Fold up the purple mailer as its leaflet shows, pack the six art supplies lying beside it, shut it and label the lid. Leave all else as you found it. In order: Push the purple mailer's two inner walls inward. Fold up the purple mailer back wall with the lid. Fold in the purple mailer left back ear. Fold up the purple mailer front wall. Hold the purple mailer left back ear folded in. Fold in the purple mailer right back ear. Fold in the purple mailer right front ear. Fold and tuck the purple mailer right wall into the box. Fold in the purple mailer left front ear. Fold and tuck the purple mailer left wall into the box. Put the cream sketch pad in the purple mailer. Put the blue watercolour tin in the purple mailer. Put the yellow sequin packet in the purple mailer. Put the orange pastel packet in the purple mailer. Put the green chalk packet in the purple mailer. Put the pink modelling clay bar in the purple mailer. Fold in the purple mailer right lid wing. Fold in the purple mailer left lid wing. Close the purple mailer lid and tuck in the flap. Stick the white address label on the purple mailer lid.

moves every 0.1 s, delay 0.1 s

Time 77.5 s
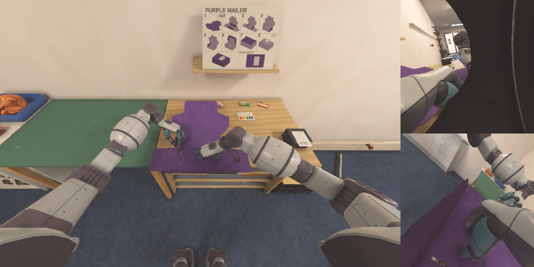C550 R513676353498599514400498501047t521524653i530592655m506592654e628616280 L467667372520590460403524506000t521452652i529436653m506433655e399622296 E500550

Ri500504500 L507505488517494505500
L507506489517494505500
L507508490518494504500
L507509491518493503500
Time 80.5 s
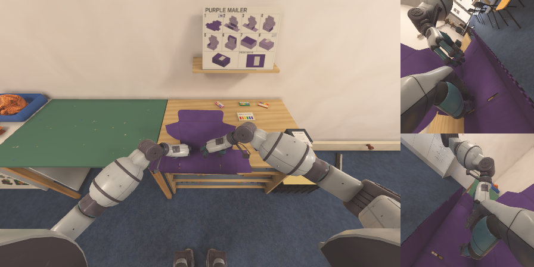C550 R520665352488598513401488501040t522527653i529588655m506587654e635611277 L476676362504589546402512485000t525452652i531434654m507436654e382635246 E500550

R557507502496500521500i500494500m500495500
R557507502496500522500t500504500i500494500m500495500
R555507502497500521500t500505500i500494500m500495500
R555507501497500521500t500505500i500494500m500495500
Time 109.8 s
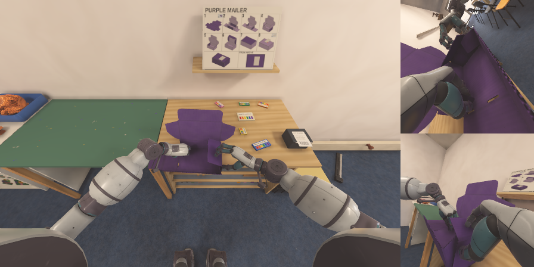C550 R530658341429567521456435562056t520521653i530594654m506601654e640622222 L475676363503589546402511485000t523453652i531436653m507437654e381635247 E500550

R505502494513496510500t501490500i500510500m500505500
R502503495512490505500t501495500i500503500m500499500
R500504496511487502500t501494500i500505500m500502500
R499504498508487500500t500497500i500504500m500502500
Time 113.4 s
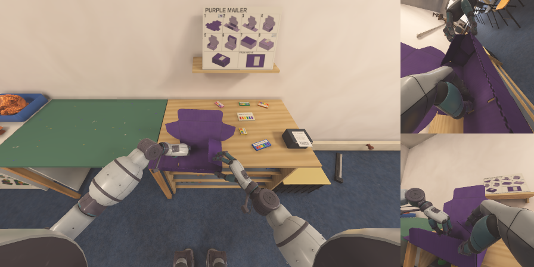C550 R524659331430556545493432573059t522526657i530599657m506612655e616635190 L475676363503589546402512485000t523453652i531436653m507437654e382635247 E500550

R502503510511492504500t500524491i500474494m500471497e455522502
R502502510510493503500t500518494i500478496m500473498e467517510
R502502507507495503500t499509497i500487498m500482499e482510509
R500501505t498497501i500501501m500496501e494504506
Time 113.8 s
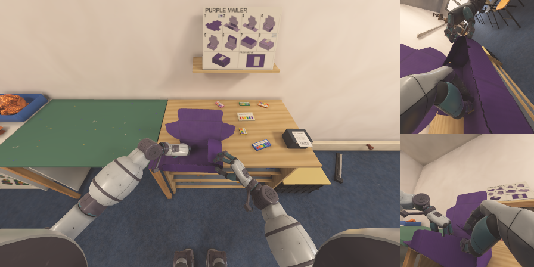C550 R524659335424545546490421561023t524540651i530578653m506588653e596644188 L476676363503589546402512485000t523453652i531435653m507437654e382635247 E500550

R499502503500499500500t498495501e500501503
Re500501503
Rt498496501i500502501m500501501
Rt499497501i500502501
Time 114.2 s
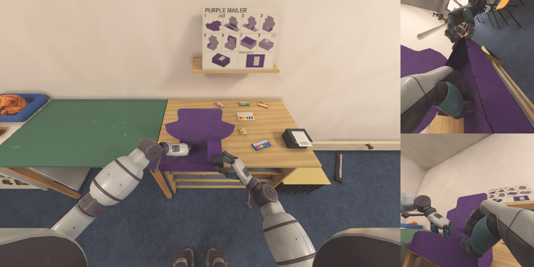C550 R524659335422543546489419558025t523536652i530579653m506585654e593645189 L476676363503588547402512485000t523453652i531435653m507437654e382635247 E500550

Rt499496500i500502500
Rt499497500i500502500
R500502502498499499500
R500503502495498496500t500498501m499500500
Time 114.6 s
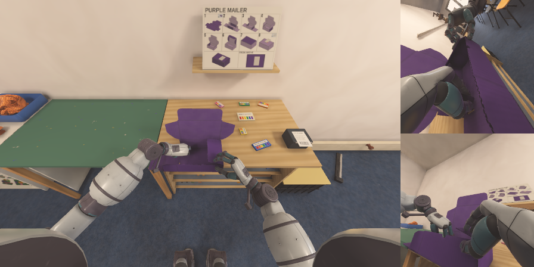C550 R524659335422543546489419558031t522532652i530581654m506586655e593645189 L476676363503588546402512485000t523453652i531435653m507437654e382635247 E500550

R500504503492497493500t500496501i500506501m499502500
R500501502500500500500t500493501i500510501m499506500 L500501501500500500500
Rt500491500i500512500m500509499
Rt500489500i500512500m500512499
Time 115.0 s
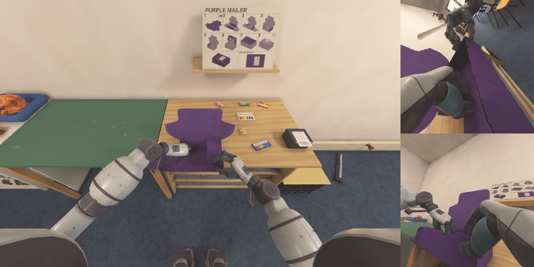C550 R524660335423546543487422561043t521527654i530589655m506591655e596644189 L475675362503589546402512484000t524452652i531435654m507437654e381635245 E500550

Rt500489500i500511500m500514499
Rt500487500i500511500m500515499
Rm500509500
Rt500495500i500505500m500500501
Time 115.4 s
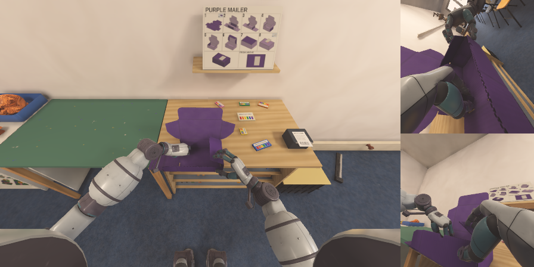C550 R524659335423546544487421560068t521515654i530601655m506606654e597644190 L475675363503588547402512484000t524452652i532435654m507436654e382635246 E500550

Rt500500499i500503500m500496501 L500503499
Rt500501500m500495501
R500502499498499499500t500501500 L501503499
R500505499494498496500i500499500 L502505499499500500500
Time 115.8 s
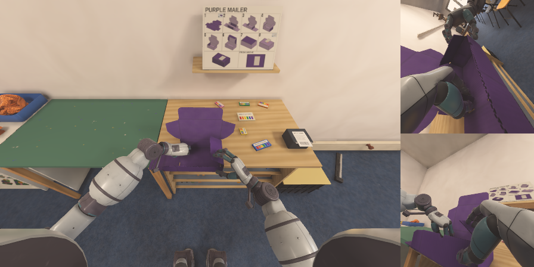C550 R524659336423546544487421560075t521511653i530606655m506607654e597644190 L476675363503588547402512485000t524452652i532435654m507436654e382635246 E500550

R501507500490496493500 L503508499
R501508500488495491500i500498500m500497500 L504509498498500501500
R501508500487494490500t500497500i500502500m500500499e580461545 L504511498
R501506500489494490500t500493500i500506500m500504499e577456552
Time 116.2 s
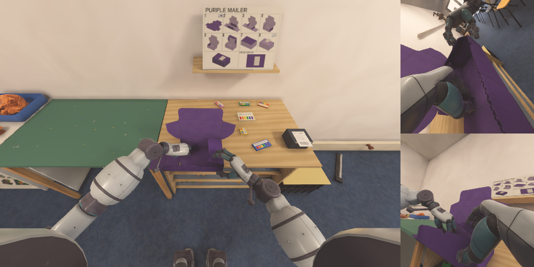C550 R524661336425556535478429567075t521511653i530606655m506607655e614638198 L476676363503589546402512484000t523452652i531435653m507436654e383635247 E500550

R501503501491493491500t500490500i500510500m500508499
R500502501492492491500t500489500i500511500m500512500
R500500502492492491500t500489500i500511500m500515500e547454559
R501500502492492491500t500489500i500510500m500516500e535459552
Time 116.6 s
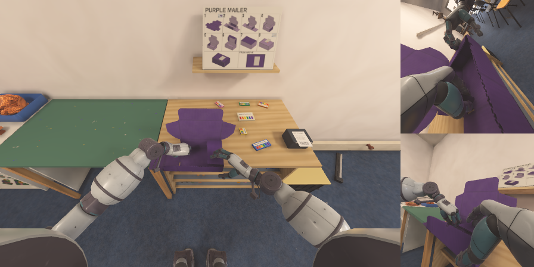C550 R524663335431570519462443573098t521500653i530617655m506619654e645616225 L476676363503589546402511484000t523453652i531435653m507437654e383635247 E500550

R502501502492492491500t500503500i500497500m500502500
R504500501494491491500t500510500i500490500m500499501
R505500501497490492500m500498501
R506500500498489493500t500508500i500497500
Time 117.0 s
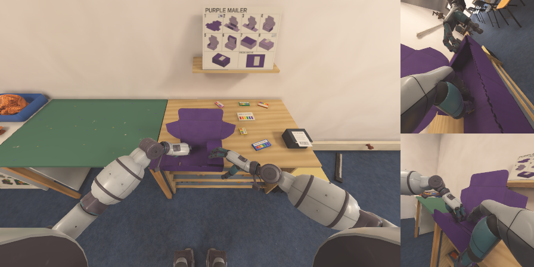C550 R526664334439579505447455572100t521501654i530614655m506629654e652607238 L476676363503589546402511484000t523453652i531435653m507437654e383635247 E500550

R506500501498489493500t500506500i500497500m500492500
R506499503500488493500t501518500i499488500m500486500
R505500503502488493500t502529498i499479499m500481500
R505500504502488494500t502532496i500478498m499481500
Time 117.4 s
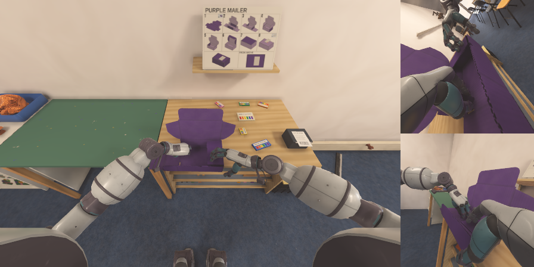C550 R528664334446584497435460564086t521510654i530609655m507625654e653605242 L476676364503589546402511484000t523453652i531435653m507437654e383635248 E500550

R505500504502489495500t499487500i500507500m499488501
R504500503501493497500i501516500m499492500
R502501502500497498500t499473501i500518500m499494500
R501501501t500490500i500506500m500493500
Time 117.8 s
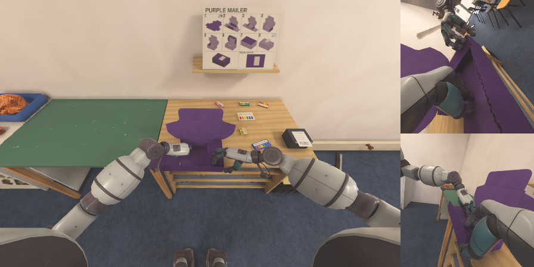C550 R530663335453588493423463552076t521512654i530607655m506611655e652605246 L476676363503589546402511484000t523453652i531435653m507437654e383635247 E500550

R501501501i500501500
Rt500502500i500499500m500496500
R501502503501497498500t500500499i500501500m500499500 L502511498
R500502507503492495500t500506500i500497501m500498500 L502513498
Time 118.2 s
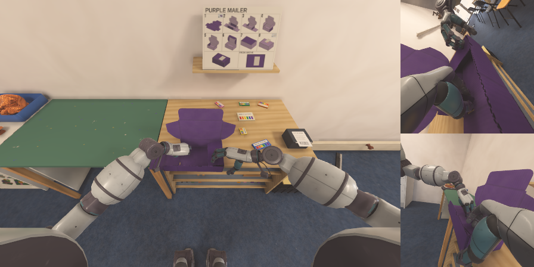C550 R530663335453588493423463552082t521507654i530610655m506609655e652605247 L477676363503589546402511484000t523453652i531435653m507437654e383635248 E500550

R499502510505489495500i500497500
R498502511506487495500
R499502510507487497500
R500502510508487497500
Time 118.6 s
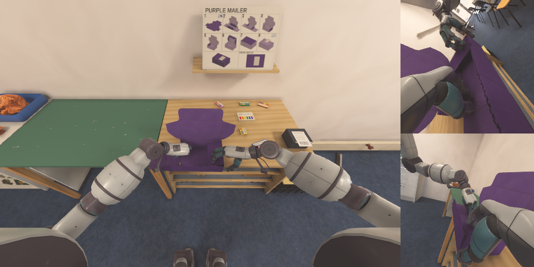C550 R530664338459591493415465539075t522512654i530607655m506609655e649607252 L476676364503589546402511484000t523453652i531436653m507437654e383635248 E500550

R500503509508487498500
R498503510509487500500
R497503511509487501500
R497504510508487502500
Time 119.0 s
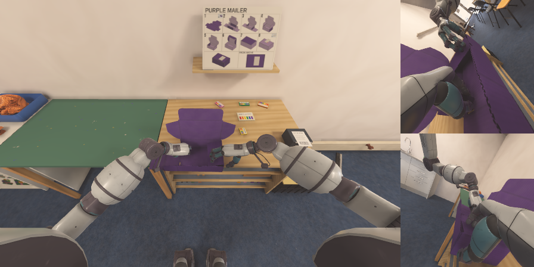C550 R529665341462592497409463518074t522513654i530607655m506608655e645610257 L476676364503589546402511484000t523453652i531436653m507437654e383635248 E500550

R497505508506490499500
R498508507503495495500
R498509505500499492500
R499511503499501491500t500503499i500496500m500496499
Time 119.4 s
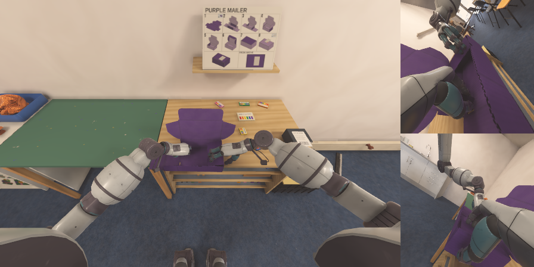C550 R528666344463593501407463502074t522513654i530607655m506608655e641613261 L476676363503589546402511484000t523453652i531436653m507437654e383635248 E500550

R500510501499501491500
R502511500500500491500t500504500i500496500m500496500
R502509501500500491500t500504500i500496500m500496500
R502509501500500491500t500504500i500495500m500496500
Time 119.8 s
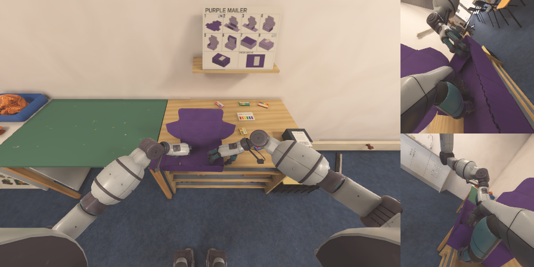C550 R529671345476597500403476502067t522517653i530604654m506604654e641611265 L476676364503589546402511484000t523453652i531436653m507437654e383635248 E500550

R502508501500500492500t500503500m500496500
R504508501500500492500t500503500i500496500m500496500
R504506501499500493500t500503500i500496500m500496500
R503505501t500503500i500496500
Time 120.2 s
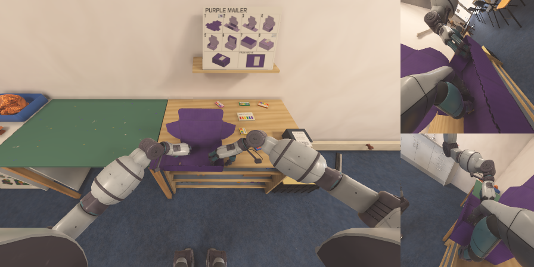C550 R530673345486599500401486502059t522520653i530599654m506600654e640610268 L477676364503589546402512484000t523453652i531435653m507437654e383635248 E500550

R503504501t500503500i500496500m500497500
R503503501500500499500t500503500i500496500m500497500
R503502502t500503500i500496500m500497500
R502502501t500504500i500495500m500496500
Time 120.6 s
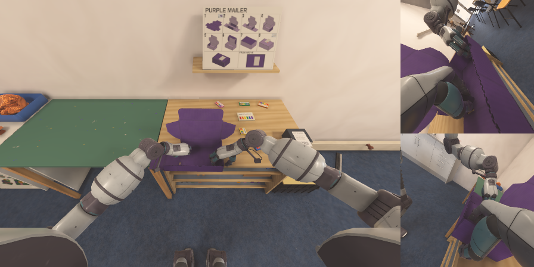C550 R531674344489599499401489503053t522523653i530596654m506597654e640610268 L477676363503589546402512484000t523453652i531436653m507437654e383635248 E500550

R502502501t500505499i500495500m500496500
R502502501500500499500t500506499i500494499m500495500
R502502502500500496500t500507499i500493499m500495500
R500502502500500492500t500506499i500493499m500495499
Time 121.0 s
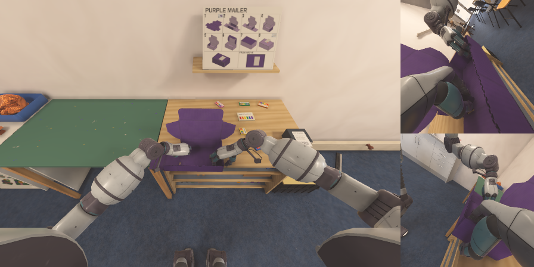C550 R532675344490599500401490503044t522529652i530593654m506593654e641610268 L477676363503589546402512484000t523453652i531436653m507437654e383635247 E500550

R499502502500500489500t500507499i500493499m500495499
R498502501499500488500t500506499i500492499m500495499
R499502501499500490500t500506499i500492499m500495500
Rt500506499i500491499m500495500
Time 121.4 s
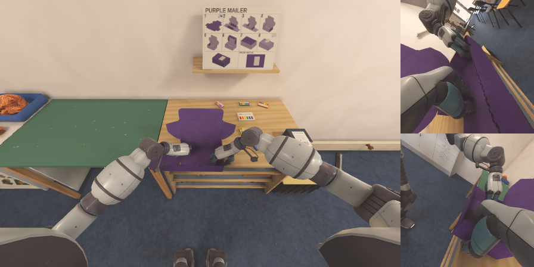C550 R532675345502600500400502503032t522536651i530589654m506589654e639609273 L477676364503589546402512484000t523453652i531435653m507437654e383635248 E500550

R503504501500500498500t500506499i500491499m500495500
Rt500506499i500491499m500494499
Rt501507499i500490499m500494499
Rt501507498i500490498
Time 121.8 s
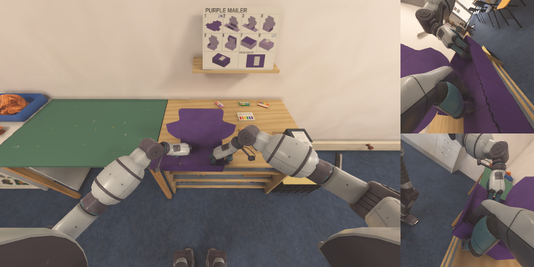C550 R531675345506600500400506502025t522540651i530585654m506586654e638610275 L477676364503589546402512484000t523453652i531435653m507437654e383635248 E500550

R503504501500500500500t501508498 L501513499
R503504500500500503500t501509497i499489497m500494498e505498497
R504503500499500506500t501510497
R504503500499500508500t501514496i499487497m500492498
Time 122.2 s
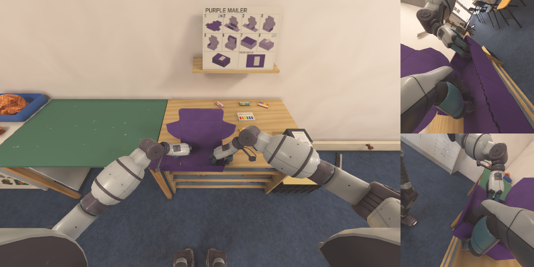C550 R531675344503600500400503502024t522541651i530584654m506585654e638609274 L477676363503589546402512484000t523453652i531435653m507437654e383635247 E500550

R504502500500500509500t502514496i500486497
R503502500500499510500t502514496i500485496m500491498
R502501500500499509500t502515496i500485496m500491498
R501501500500500506500t502515495i500486496
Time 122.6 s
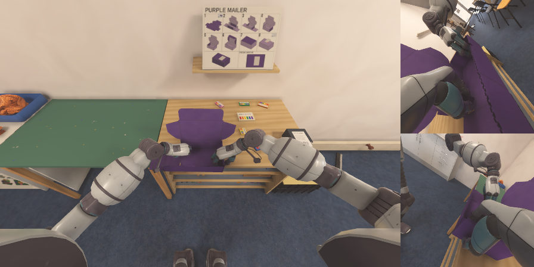C550 R532675344491600499400491502017t522544650i530580654m506581654e641609270 L477676363503589546402512484000t523453652i531435653m507437654e383635247 E500550

Rt502517495i500486496m500493498 L501513499499501501500
Rt502518494i500486496m500493498
Rt503519494i500486496
Rt503520493i500486496m500494498
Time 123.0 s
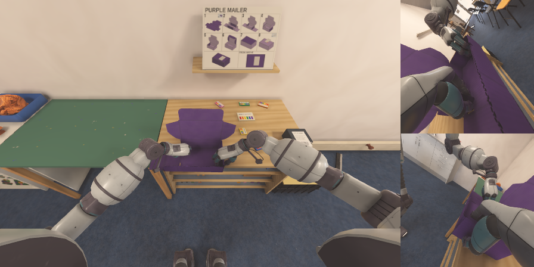C550 R532675344488599500401488502009t522546650i530575653m506576653e641609268 L477676363503589546402512484000t523453652i531435653m507437654e383635247 E500550

Rt503521492i499487496m500494498
Rt503522492i499487496
Rt503523491i499487495m500495499
Lt502472488
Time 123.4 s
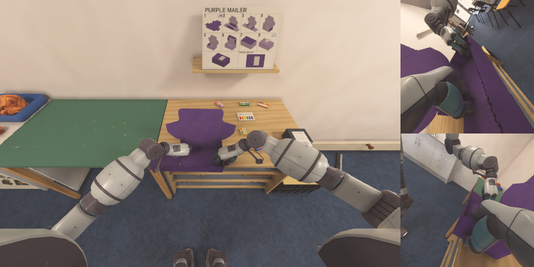C550 R533675344488599500401488502004t522548650i529572653m506573652e641609268 L477676363503589546402511484000t523453652i531436653m507437654e382635247 E500550

Rt501511496i500494498m500498499 Lt501486495i499508497m500504498
Rt500499500i501500500m500500499 Lt500501500i500500501m500500501
Ri500501500m500501500 Li500499500m500499500
Rm500501500
Rt500500499i500501500m500502500 Lt500499499i501497500m500498499
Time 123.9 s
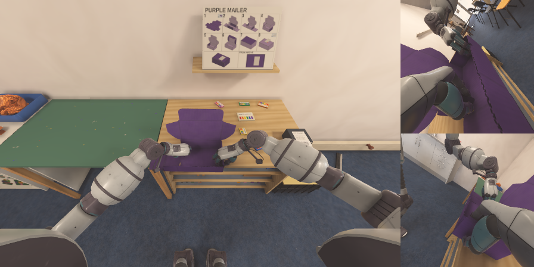C550 R532674344488599500401488502007t522546651i530573653m506573652e641609268 L477676363503589546402511485000t523457653i530437653m507437654e383635247 E500550

Rt500500499i500502500m500502500 Li501496501m500497500
Rt500498499i500504500m500504500 Lt500502499i501490501m500493500
Ri500503500m500503500 Lt500507500i501483503m500487501
Ri500501500 Lt499509501i500479504m499488501
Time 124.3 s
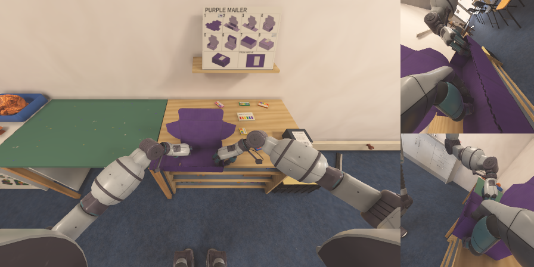C550 R532675344488599500401488502012t522543651i529575653m506576652e641609267 L477676363503589546402512485003t523458652i530436651m507433654e383635247 E500550

Lt499509501i500477505
Lt499511502i500475506
R500501501 Lt499512502i500476505
R499495509500500497500 Lt500512502i500479504
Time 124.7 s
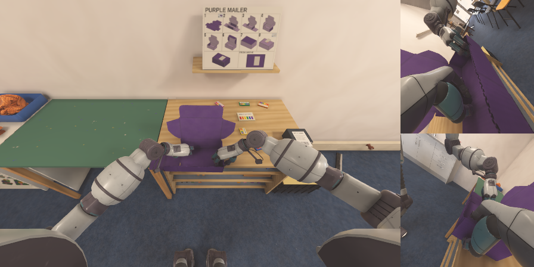C550 R532675344488599500401488502015t522542650i529576653m506578652e641609268 L477676363503589546402512485016t521460652i529426652m506421655e383635247 E500550

R499485521500500493500t501501500 Lt500504502i501494503
R498474528500501491500 L498499501t501498500i501500500m500502499
R498469526499501492500 L497482502t502488497i501508498m500505498
R498465517499500494500t500501500 L498465502t503480494i500514496m500508497
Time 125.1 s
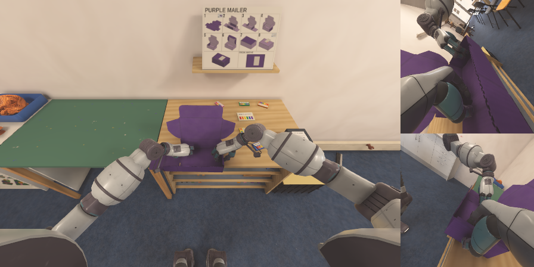C550 R532669350495600500400495502014t522543650i529576653m506578652e639607274 L477676362504589545402512485022t521461652i529417655m506421654e382635247 E500550

R499460508t499497501i500505501m500504502 L499453501t501485496i500510498m500505499e495492511
R501470499t499491503i500502502m500500502 L501455498m500503499
R503486496i500500502m500498502 L501456499t498519505i501493503m500493502
R504500497 L500469499t498522505i501491503m500492502
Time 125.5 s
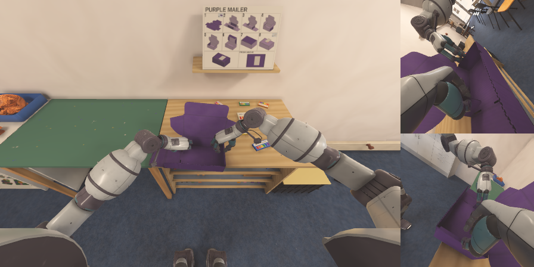C550 R532654355500600500400500502020t522540651i529579654m506580654e639603281 L477660363503589546402511485000t523448649i530428652m506427653e380633251 E500550

R503502498i500494500m500495500 L500486500t498522505m500492502
R502503499i500493500m500495500 Lt500505501i500498501m500498501
R501507498i500493500m500495500 L500502500t501497500m500501500
R501510499i501493500m500495500 Lt501494499i499501500
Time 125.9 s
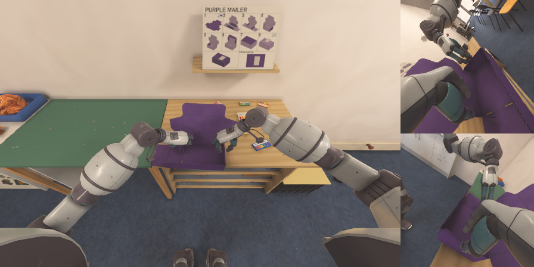C550 R533654354500600500400500502019t521534653i529573655m506574655e640602279 L477651363503589545402511485029t521469654i530420655m506419655e379631254 E500550

R501511499i501493499m500494500
R501511500i500494499m500494500
R501511499t500502500i500498500m500497500
R500508499t501512498i499494498m500498498
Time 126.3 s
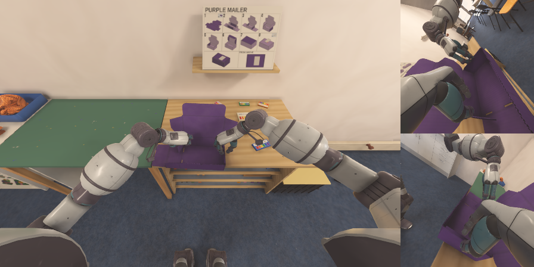C550 R533657354500600500400500502013t521534653i530565655m506568655e639603279 L477651363503589545402511485023t521464653i529420655m506420655e379631254 E500550

Rt501515497i500492497m500498498
Rt501514497i499491497m500497498
Rt501512497i500491497
Rt501513496i499489496m501497499
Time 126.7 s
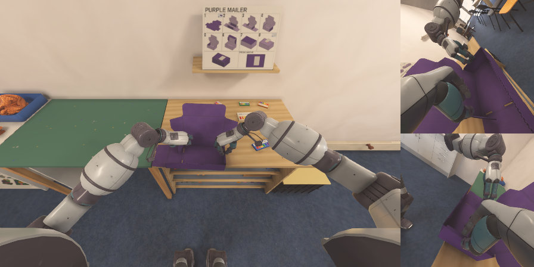C550 R534659354500600500400500502004t522539653i530564655m506565653e639604279 L477652363503589545402511485023t521464653i529420655m506420655e379631254 E500550

R500502500t501514496i500488496m501497499
Rt501515496
Ri499488495m500497499
Rt501516495
L500501499
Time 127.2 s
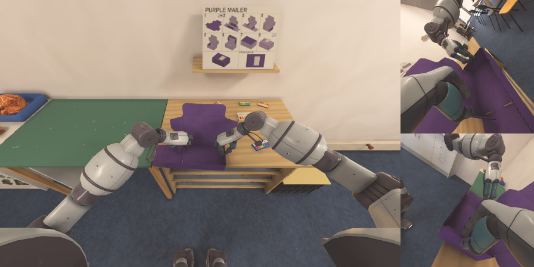C550 R534659354500600499400500502003t522539653i531563655m506563653e639604279 L477652363503589545402511485023t521464653i529420655m506420655e379631254 E500550

hold
hold
hold
R500502499500499500500
R500502498500498500500 L500501500
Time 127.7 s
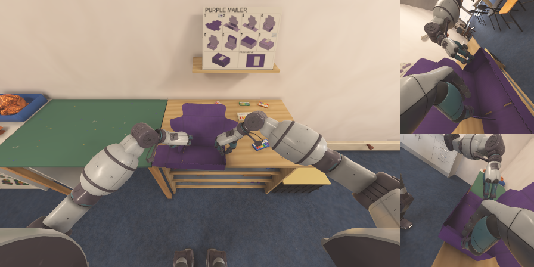C550 R534659354500600499400500502003t522540653i529563655m506563653e639604279 L477652362503589545402511485023t521464653i529420655m506420655e379631254 E500550

R500502496500498500500
R501502496500498500500
R501502495500497500500
R501502496499497500500
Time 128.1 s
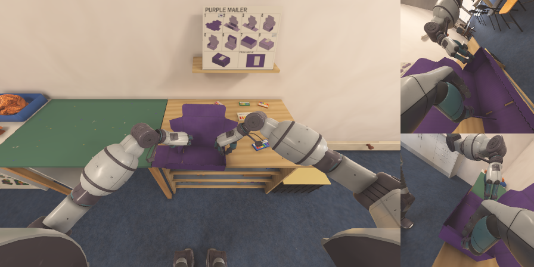C550 R534659353500600500400500500003t522540653i529563655m506563653e639604278 L477652362503589545402511485023t521464653i529420655m506420655e379631254 E500550

R500502496499497500500
R500502497
R500502497500498500500
Rt501512497i500491497m500498500
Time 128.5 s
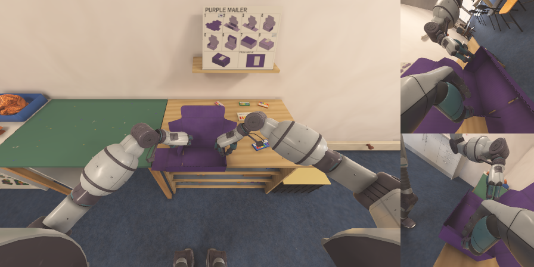C550 R534659351500600499400500497003t521540653i529563655m506563653e639603279 L477652362503589545402511485023t521464653i529420655m506420655e379631254 E500550

R501502499t500504499i500497499m500499500
Rt500499500i500500499m500501500
Ri500501500
Rt500499500m500501500
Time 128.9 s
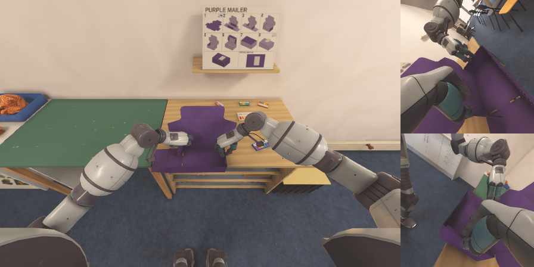C550 R534659351500600500400500496004t521539653i530564655m506563653e640603279 L477652362503589545402511485023t521464653i529420655m506420655e379631254 E500550

Rt500499500i500501500m500501500
Rt500497500i499502499m500504500
Rt500494500i499512501m500510500
Ri500516500m500513501
